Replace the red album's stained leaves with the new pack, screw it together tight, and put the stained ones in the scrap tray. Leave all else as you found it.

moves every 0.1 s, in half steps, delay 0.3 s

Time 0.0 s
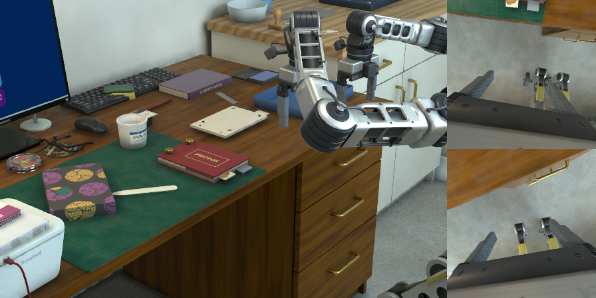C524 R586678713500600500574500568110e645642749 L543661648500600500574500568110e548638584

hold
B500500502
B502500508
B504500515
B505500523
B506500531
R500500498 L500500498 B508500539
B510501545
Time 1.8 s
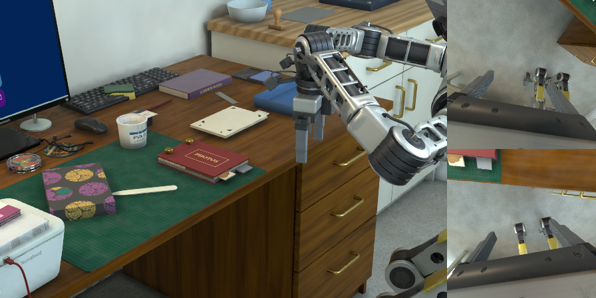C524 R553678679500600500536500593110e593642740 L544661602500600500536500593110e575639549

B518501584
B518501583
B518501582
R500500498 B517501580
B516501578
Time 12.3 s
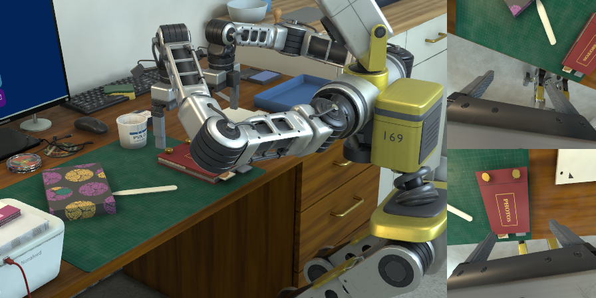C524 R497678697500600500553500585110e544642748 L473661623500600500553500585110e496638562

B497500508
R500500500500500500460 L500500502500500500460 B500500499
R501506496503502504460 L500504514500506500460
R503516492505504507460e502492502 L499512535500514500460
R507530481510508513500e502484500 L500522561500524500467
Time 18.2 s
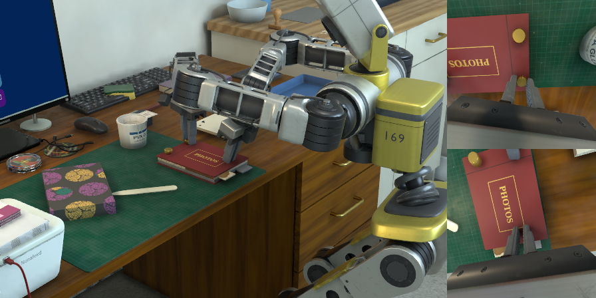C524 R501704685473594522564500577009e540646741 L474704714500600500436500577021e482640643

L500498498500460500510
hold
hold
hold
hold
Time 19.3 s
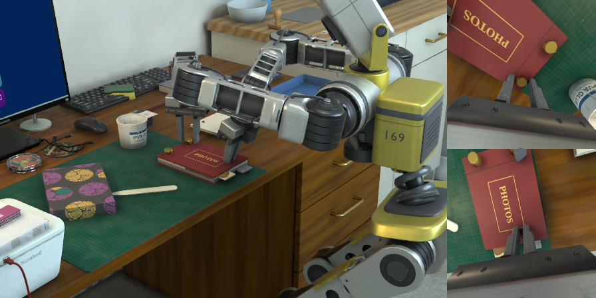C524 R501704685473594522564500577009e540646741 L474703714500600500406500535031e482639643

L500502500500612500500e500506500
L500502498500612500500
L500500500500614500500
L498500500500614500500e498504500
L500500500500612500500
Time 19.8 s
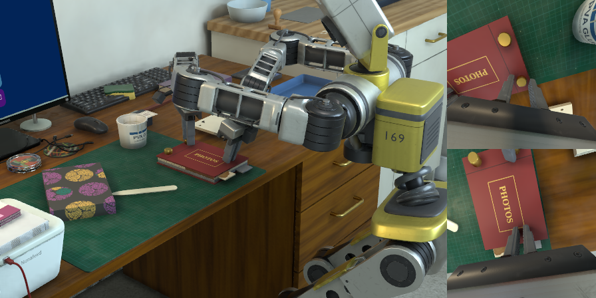C524 R501704685473594522564500577009e540647741 L474704714500600500479500598031e482641643

L500502500500612500500
L500502500500612500500
L498500500500612500500e500502500
L500500500500612500500
L500500500500612500500
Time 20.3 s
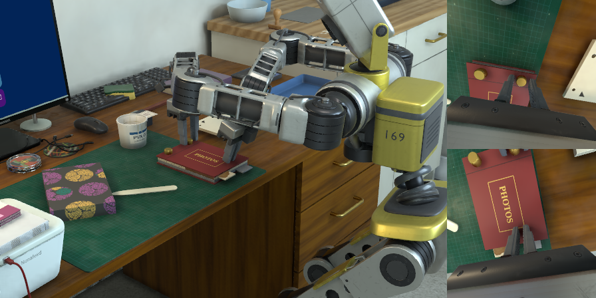C524 R501704685473594522564500577009e540646741 L474704714500600500574500567031e481643642

L500502500500612500500e500504500
L498500500500612500500
L500500502500614500500
L500502500500614500500e500504500
L500500500500612500500
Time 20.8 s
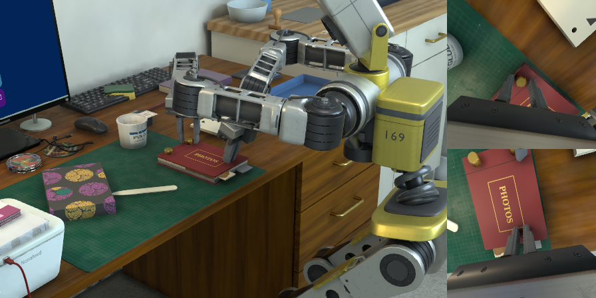C524 R501704685473594522564500577009e540646741 L474704714500600500595500470031e481644642

L500500500500612500500
L500500500500612500500e500502498
L500502500500612500500
L498500500500612500500
L498502500500614500500e500502500
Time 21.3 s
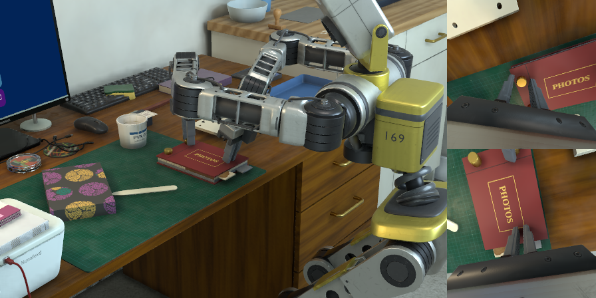C524 R501704685473594522564500577009e540646741 L474703714500600500521500402031e481646642

L500500502502614500500
L500500502502610500500
L500500500500594500500
L500500500500572500500e500496502
L500500500500540500500
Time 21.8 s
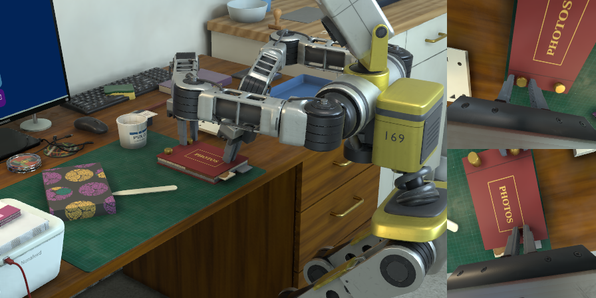C524 R501704685473594522564500577009e540646741 L474704714500600500426500433031e481646642

L500500500500514500500
hold
L498500500500500500469
hold
hold
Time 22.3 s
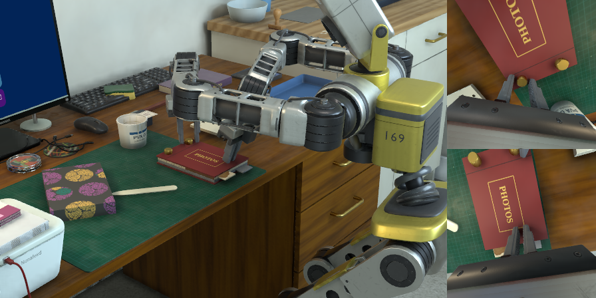C524 R501704685473594522564500577009e540646741 L474704714500600500402500481031e481646642

hold
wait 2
L500500500500472500500
L500500500500440500500
L502502500500414500500
L502502500500398500500e500494502
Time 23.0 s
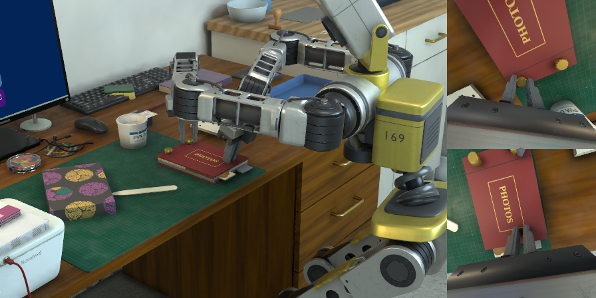C524 R501704685473594522564500577009e540646741 L474704714500600500402500481021e481646642

L502502500500390500500
L502500500500388500500
L502500500500388498500e500496502
L502500500500388498500
L502502500500388500500
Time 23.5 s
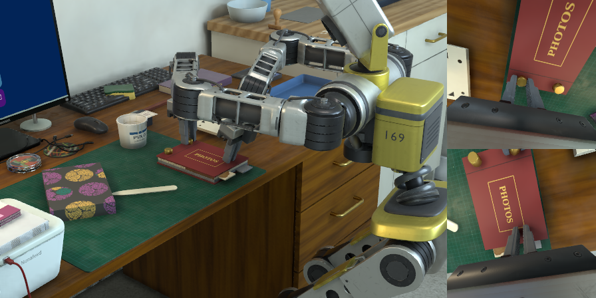C524 R501704685473594522564500577009e540646741 L474704714499600500445500417021e481646642

L502502500500386500500e500496502
L502500500500386500500
L502500502500388498500
L502500502500388498500e502494500
L500502502500388500500
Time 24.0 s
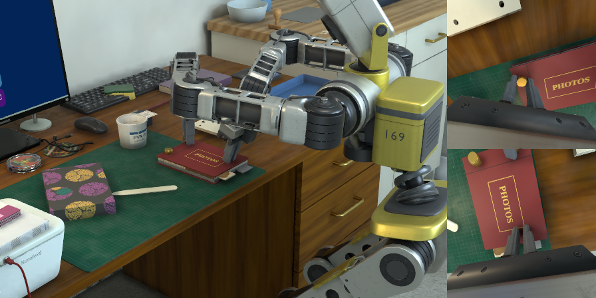C524 R501704685473594522564500577009e540646741 L474703714500600500544500410021e481645642

R500506500 L500502502500388500500
L500500502502388500500e500494500
L500500502502386500500
L500500502500386500500
L500500502500388500500e502492502
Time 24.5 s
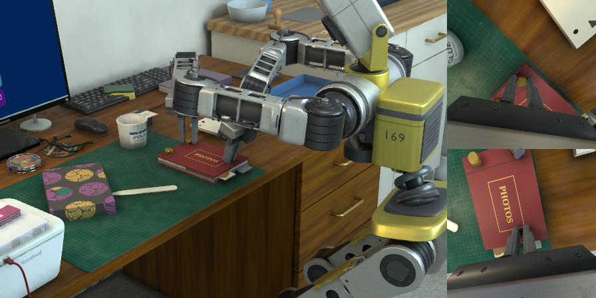C524 R501704685473594522564500577009e540646741 L474703714500600499600500493021e481644643

L500500500500388500500
L500500500500388500500
L498500500500388500500e502490500
L498500500500386500500
L498500500500386500500
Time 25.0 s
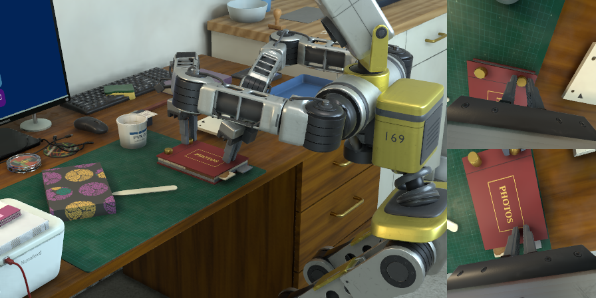C524 R501704685473594522564500577009e540647741 L475703714500600500556500583021e481642643

L498500500500388500500e500492500
L500500500500388500500
L500500500500386500500
L500500498500390500500e502488502
L500500498498406500500
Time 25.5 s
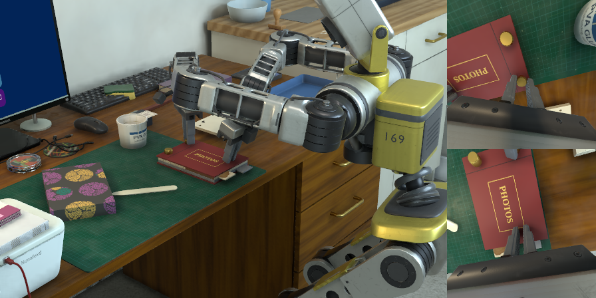C524 R501704685473594522564500577009e540646741 L475703714501600500457500590021e482640643

L500500498498428500515
L500500498500458500510
hold
hold
hold
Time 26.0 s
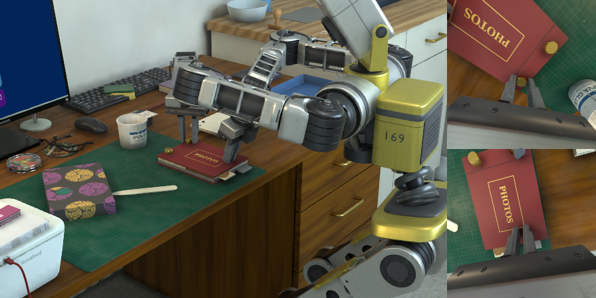C524 R501704685473594522564500577009e540646741 L474703714500600500402500522036e482638643

hold
L500502502500528500500
L500502502500558500500
L500502500500586500500e500504500
L498500498500602500500
L498500498500610500500
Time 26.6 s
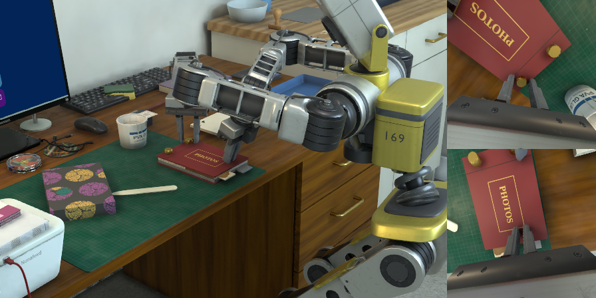C524 R501704685473594522564500577009e540646741 L474703714500600500403500523031e482638643

L500500500500612500500e498506500
L502502500500614500500
L502502500500614500500
L498502500500612500500e500506500
L498500500500612500500
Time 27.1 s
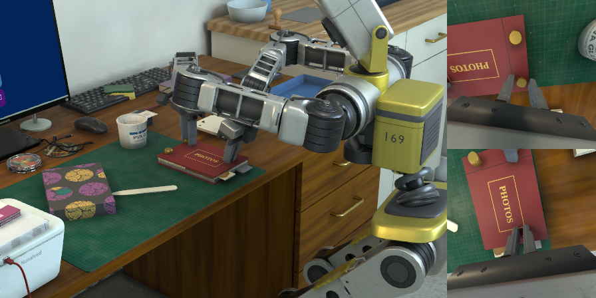C524 R501704685473594522564500577009e540647741 L474703714500600500459500591031e482640642

L500500500500612500500
L500500500500612500500e498504500
L500500500500612500500
L500500502500612500500
L498502500500612500500
